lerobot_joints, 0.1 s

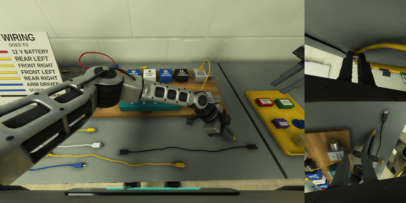R joints 92 85 -83 98 -64 98 -85, 358 -393 200, -8 40 -92, -98 -19 0, 22. L joints 72 -17 -110 65 131 -31 114, 273 -298 19, -36 -72 -59, 89 -45 0, 11. Torso joints 445. Base. Head 0 53. Camera 114 0 449, 60 0 -80, 0 -100 0
{"right_j1.pos": 92.3, "right_j2.pos": 85.4, "right_j3.pos": -82.6, "right_j4.pos": 97.8, "right_j5.pos": -64.5, "right_j6.pos": 98.2, "right_j7.pos": -84.9, "right_grip.pos": 20, "left_j1.pos": 71.6, "left_j2.pos": -16.5, "left_j3.pos": -109.6, "left_j4.pos": 65.1, "left_j5.pos": 131.0, "left_j6.pos": -31.0, "left_j7.pos": 113.7, "left_grip.pos": 10, "t1.pos": 444.9, "forward.pos": 0.0, "left.pos": 0.0, "turn_left.pos": 0.0, "pan.pos": 0.0, "tilt.pos": 53.2}

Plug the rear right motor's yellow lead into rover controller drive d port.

{"right_j1.pos": 92.4, "right_j2.pos": 85.4, "right_j3.pos": -82.5, "right_j4.pos": 97.8, "right_j5.pos": -64.4, "right_j6.pos": 98.3, "right_j7.pos": -84.9, "right_grip.pos": 20, "left_j1.pos": 83.6, "left_j2.pos": -18.3, "left_j3.pos": -112.6, "left_j4.pos": 70.5, "left_j5.pos": 130.2, "left_j6.pos": -31.6, "left_j7.pos": 125.5, "left_grip.pos": 0, "t1.pos": 444.9, "forward.pos": 0.1, "left.pos": 0.1, "turn_left.pos": 0.0, "pan.pos": 0.0, "tilt.pos": 53.2}
